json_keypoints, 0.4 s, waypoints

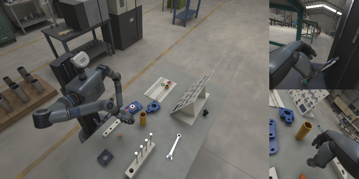R 501 -129 917, 0 -1 -100, 94 35 0, 46, tips 17 15 124, 26 78 124, 6 78 125, -13 40 66. L 59 48 431, -71 -42 -56, -31 91 -29, 43, tips 17 -18 123, 26 -77 124, 6 -77 124, -13 -41 66. Base. Camera 863 -628 1839, -35 62 -70, 90 44 -6
{"right": {"points": [500.6, -128.6, 1036.9, 469.9, -140.9, 916.9, 532.2, -117.9, 916.9], "thumb": [17.0, 15.3, 123.5], "index": [26.4, 78.2, 124.5], "middle": [5.6, 78.1, 124.8], "ring": [-13.1, 39.8, 66.5]}, "left": {"points": [143.9, 98.8, 498.7, 49.0, 76.6, 422.1, 68.2, 19.8, 440.2], "thumb": [17.0, -17.9, 123.2], "index": [26.3, -76.8, 124.3], "middle": [5.6, -77.3, 124.2], "ring": [-13.2, -40.7, 66.2]}, "base": [0.0, 0.0, 0.000]}

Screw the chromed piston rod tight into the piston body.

{"right": {"points": [500.6, -128.6, 1036.9, 469.9, -140.9, 916.8, 532.1, -117.9, 916.9], "thumb": [16.8, 15.5, 123.8], "index": [26.5, 77.5, 124.7], "middle": [5.6, 78.2, 124.8], "ring": [-13.4, 40.0, 66.2]}, "left": {"points": [138.2, 95.2, 495.6, 43.3, 72.8, 419.0, 62.5, 16.4, 437.0], "thumb": [17.1, -17.7, 123.1], "index": [26.2, -76.3, 125.2], "middle": [5.6, -76.6, 125.1], "ring": [-13.2, -40.6, 67.1]}}
